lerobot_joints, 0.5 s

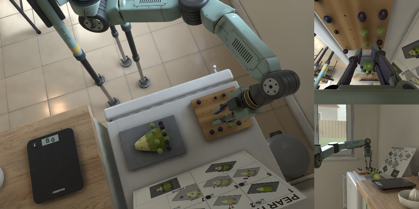R joints -51 102 88 60 55 104 -81, 786 128 940, -20 -40 -90, 91 -41 -2, 25. Torso joints 618. Base. Camera 861 -132 1699, -30 14 -94, 59 81 -6
{"j1.pos": -50.7, "j2.pos": 101.5, "j3.pos": 88.4, "j4.pos": 59.6, "j5.pos": 55.0, "j6.pos": 103.8, "j7.pos": -80.6, "grip.pos": 20, "t1.pos": 618.1, "forward.pos": 0.0, "left.pos": 0.0, "turn_left.pos": 0.0}

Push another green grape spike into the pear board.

{"j1.pos": -51.3, "j2.pos": 99.7, "j3.pos": 89.4, "j4.pos": 61.8, "j5.pos": 57.5, "j6.pos": 101.7, "j7.pos": -76.3, "grip.pos": 20, "t1.pos": 618.1, "forward.pos": 0.0, "left.pos": -0.1, "turn_left.pos": 0.0}
